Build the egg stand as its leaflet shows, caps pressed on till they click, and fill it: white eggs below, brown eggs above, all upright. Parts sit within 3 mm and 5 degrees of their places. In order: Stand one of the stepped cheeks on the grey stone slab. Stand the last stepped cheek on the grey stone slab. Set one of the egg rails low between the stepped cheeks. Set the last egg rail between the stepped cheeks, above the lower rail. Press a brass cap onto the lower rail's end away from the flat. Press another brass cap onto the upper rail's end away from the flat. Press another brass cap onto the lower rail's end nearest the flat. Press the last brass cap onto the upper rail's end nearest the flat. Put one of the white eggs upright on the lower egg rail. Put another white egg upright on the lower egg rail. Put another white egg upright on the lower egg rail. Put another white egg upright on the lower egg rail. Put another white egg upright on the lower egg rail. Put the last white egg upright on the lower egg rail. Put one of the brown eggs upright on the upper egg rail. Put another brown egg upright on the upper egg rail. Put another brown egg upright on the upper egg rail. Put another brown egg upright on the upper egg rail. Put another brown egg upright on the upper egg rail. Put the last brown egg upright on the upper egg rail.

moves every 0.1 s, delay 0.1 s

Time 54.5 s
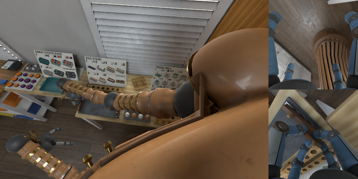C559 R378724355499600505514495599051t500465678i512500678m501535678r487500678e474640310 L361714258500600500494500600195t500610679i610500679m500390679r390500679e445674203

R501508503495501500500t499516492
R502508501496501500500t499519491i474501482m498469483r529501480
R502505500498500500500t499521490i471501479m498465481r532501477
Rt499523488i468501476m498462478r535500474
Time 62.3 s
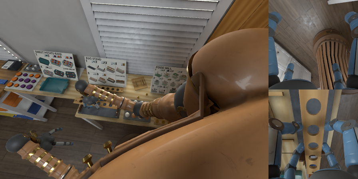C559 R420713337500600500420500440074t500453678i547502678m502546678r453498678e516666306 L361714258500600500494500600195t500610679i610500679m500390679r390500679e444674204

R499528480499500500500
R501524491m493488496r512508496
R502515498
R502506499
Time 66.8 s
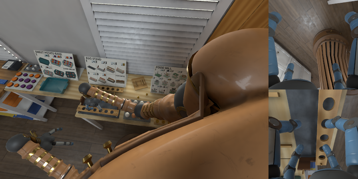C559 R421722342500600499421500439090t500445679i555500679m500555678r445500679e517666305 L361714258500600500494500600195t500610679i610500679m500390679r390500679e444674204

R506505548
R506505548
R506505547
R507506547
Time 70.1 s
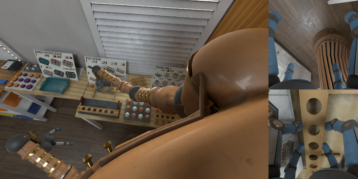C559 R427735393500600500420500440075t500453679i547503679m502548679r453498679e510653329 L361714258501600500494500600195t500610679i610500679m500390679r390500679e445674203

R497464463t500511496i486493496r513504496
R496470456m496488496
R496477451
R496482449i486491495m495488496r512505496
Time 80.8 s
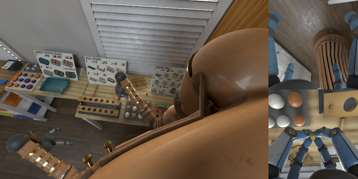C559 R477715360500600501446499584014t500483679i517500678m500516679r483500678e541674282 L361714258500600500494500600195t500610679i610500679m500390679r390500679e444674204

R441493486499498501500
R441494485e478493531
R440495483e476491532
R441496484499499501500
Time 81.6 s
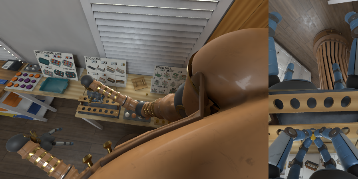C559 R425711347501600501442500582014t500483679i517500678m500516679r483499678e517665307 L361714258500600500494500600195t500610679i610500679m500390679r390500679e444674203

R440499485499498501500
R440500485
R441501485
R446504487
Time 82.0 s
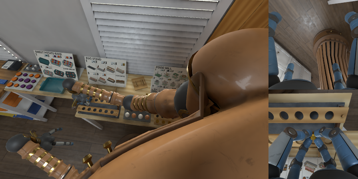C559 R398711341502600500440501580014t500483679i517500678m500516679r483499678e497654315 L361714258500600500494500600195t500610679i610500679m500390679r390500679e445674203

R454506489
R467509491
R481510494500499502500
R492507497
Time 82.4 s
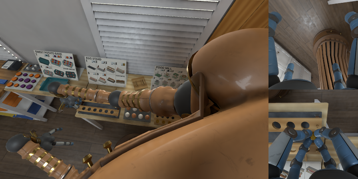C559 R378714336502600500440501580014t500483679i517500678m500516679r483499678e479641315 L361714258500600500494500600195t500610679i610500679m500390679r390500679e445674203

hold
hold
hold
R502499500500500501500
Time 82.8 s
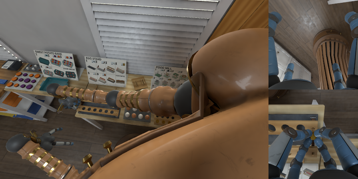C559 R375716335501600500440500580014t500483679i517500678m500516679r483499678e477640314 L361714258500600500494500600195t500610679i610500679m500390679r390500679e445674203

hold
R502503500
R502511501
R502515501
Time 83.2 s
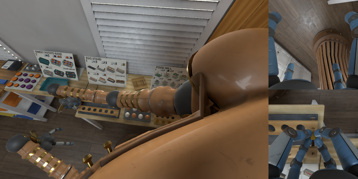C559 R375717336500600500440500580014t500483679i517500678m500516679r483499678e478641314 L361714258500600500494500600195t500610679i610500679m500390679r390500679e445674203

R501514500
R501511500
R501508499
R501505499
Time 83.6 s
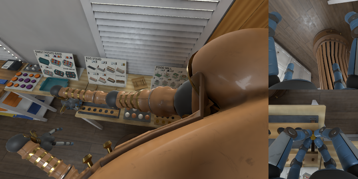C559 R375724336500600500440500580014t500483679i517500678m500516679r483499678e476640314 L361714258500600500494500600195t500610679i610500679m500390679r390500679e445674203

hold
hold
hold
R502499499
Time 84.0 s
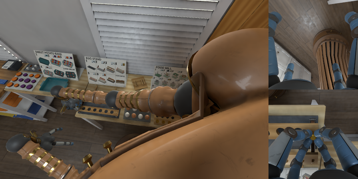C559 R374724336500600500440500580014t500483678i517500678m500516679r483499678e476640314 L361714258500600500494500600195t500610679i610500679m500390679r390500679e444674204

R502496499
R502496499
hold
hold
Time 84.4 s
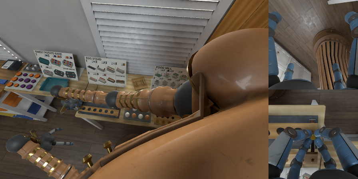C559 R375723336500600500440500580014t500483678i517500678m501516679r483499678e477640314 L361714258501600500494500600195t500610679i610500679m500390679r390500679e445674203

R502500500
R501503500
R501505500
R501504499
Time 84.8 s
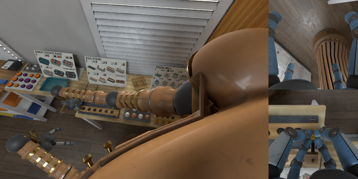C559 R375724336500600500440500580014t500483678i517500678m501516679r483499678e476640314 L361714258500600500494500600195t500610679i610500679m500390679r390500679e445674203

hold
hold
R502500499
R502497499i488501494r513501493
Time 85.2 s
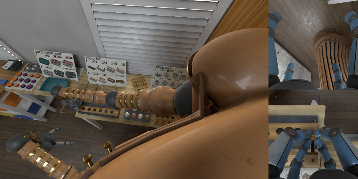C559 R374724336500600500440500580014t500483678i517500678m501516679r483500678e475640314 L361714258500600500494500600195t500610679i610500679m500390679r390500679e444674204

R502497500
R502497500
hold
R502500499
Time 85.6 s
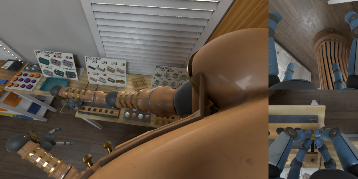C559 R375724336500600500440500580014t500483678i517500678m501517679r483500678e477640314 L361714258501600500494500600195t500610679i610500679m500390679r390500679e445674203

R502503500
R501505500
hold
R502504499
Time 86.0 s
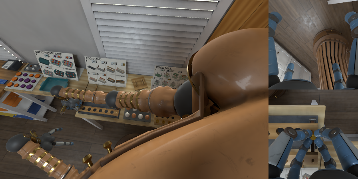C559 R374724336500600500440500580014t500483678i517500678m501517679r483500678e476640314 L361714258500600500494500600195t500610679i610500679m500390679r390500679e445674204

hold
hold
R503500500
R503497499
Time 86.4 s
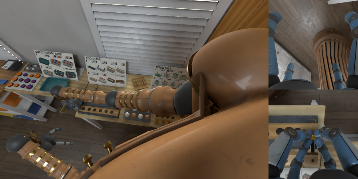C559 R374724336500600500440500580014t500483678i517500678m501517679r483500678e475639314 L361714258500600500494500600195t500610679i610500679m500390679r390500679e444674204

R503497499
hold
Rt500509495i487501492
hold
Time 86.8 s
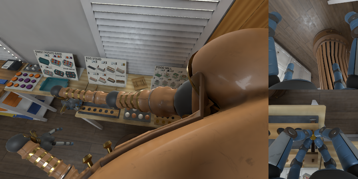C559 R375724336500600500440500580014t500483678i517500678m501517679r483500678e477640313 L361714258501600500494500600195t500610679i610500679m500390679r390500679e445674203

hold
hold
hold
R502498500
R503498500
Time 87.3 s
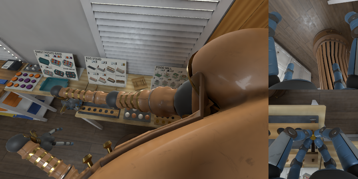C559 R375724336500600500440500580014t500483678i517500678m500517679r483500678e477640313 L361714258500600500494500600195t500610679i610500679m500390679r390500679e445674203

hold
hold
hold
R501500499
R501501499
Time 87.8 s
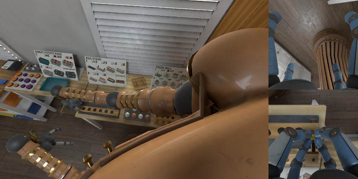C559 R375723336500600500440500580014t500483678i517500678m501517679r483500678e477641314 L361714258500600500494500600195t500610679i610500679m500390679r390500679e445674203

R501502499
R501502499
R501502499
R501501499
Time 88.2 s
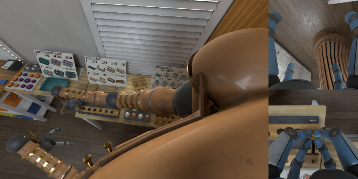C559 R375725336500600500440500580014t500483678i517500678m501517679r483500678e477640313 L361714258500600500494500600195t500610679i610500679m500390679r390500679e445674203

R502500500
hold
Ri488500494m499484491
hold
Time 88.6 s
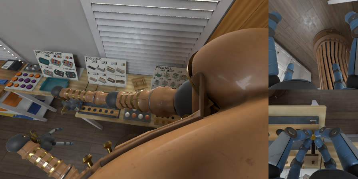C559 R375725336500600500440500580014t500483678i517500678m501517679r483500678e477640313 L361714258500600500494500600195t500610679i610500679m500390679r390500679e445674203

R502500499t500511494i484500492m499481489r516501491
R502502499t500517490i475500485m499472482r525501485
R502505499t500518489i474500483m499471480r527501483
R502506500t500518489m500471480
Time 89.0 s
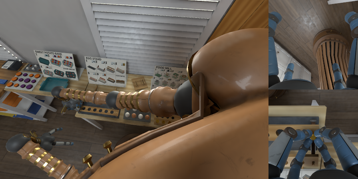C559 R375726335500600500440500580013t500483678i517500678m500516678r483500678e477640313 L361714258500600500494500600195t500610679i610500679m500390679r390500679e445674203

R502507500
R502507500
hold
hold
